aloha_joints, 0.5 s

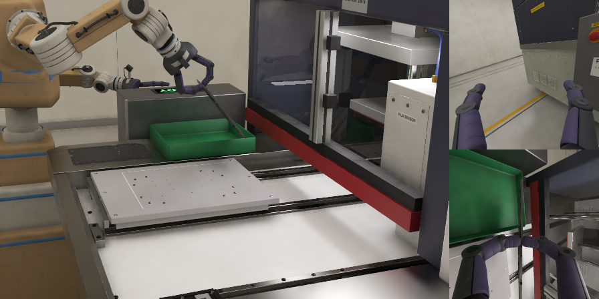R joints 55 86 -23 100 -75 6 106, 454 -502 991, 67 21 -71, 74 -10 66, 0, tips 0 -13 129, 0 4 129. L joints 6 32 3 86 -37 15 108, 525 300 806, 82 -56 -7, -57 -81 -14, 126, tips 0 75 146, 0 -74 147. Torso joints 398. Camera -52 -2065 1340, 32 90 -30, 94 -33 1
[0.111, 0.552, 0.051, 1.500, -0.646, 0.255, 1.877, 1.00, 0.000, 0.075, 0.146, 0.000, -0.074, 0.147, 0.964, 1.504, -0.397, 1.749, -1.306, 0.099, 1.853, 0.00, 0.000, -0.013, 0.129, 0.000, 0.004, 0.129, 0.398]

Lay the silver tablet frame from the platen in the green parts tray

[0.108, 0.553, 0.054, 1.504, -0.646, 0.255, 1.879, 1.00, 0.000, 0.075, 0.146, 0.000, -0.074, 0.147, 1.286, 1.314, -0.731, 1.811, -1.310, -0.016, 1.928, 0.00, 0.000, 0.000, 0.121, 0.000, -0.014, 0.116, 0.397]
